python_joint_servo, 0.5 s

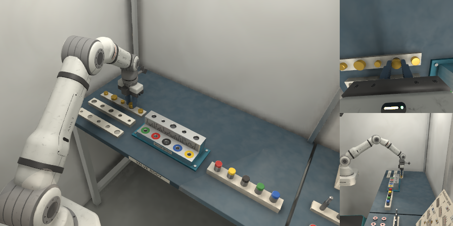R joints -10 52 77 0 51 19, 700 117 37, 0 0 -100, -16 -99 0, 27. Torso joints 523. Base. Camera -104 -415 850, 68 28 -67, 42 -90 5
arm.servo_j([-0.180, 0.900, 1.345, 0.002, 0.894, 0.335])
arm.gripper.move(0.027)
torso.move(0.523)
base.move(0.000, 0.000, 0.000)

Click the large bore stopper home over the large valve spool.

arm.servo_j([-0.085, 0.746, 1.444, 0.003, 0.947, 0.240])
arm.gripper.move(0.000)
